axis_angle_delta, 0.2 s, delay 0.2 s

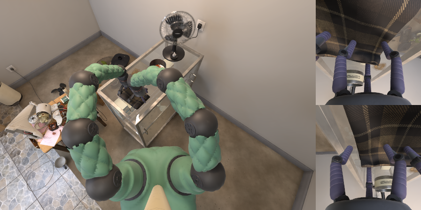R 574 70 35, 14 -14 -98, 26 96 -10, 80. L 664 164 35, 17 -11 -98, 5 99 -10, 68. Camera 40 -2 925, 45 -4 -89, -7 -100 0

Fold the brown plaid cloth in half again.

right position: 1.5 -1.6 0.5; rotation: -0.72 -0.68 -0.09 1.0
left position: 1.2 -1.5 0.7; rotation: -0.18 -0.27 -0.95 1.7
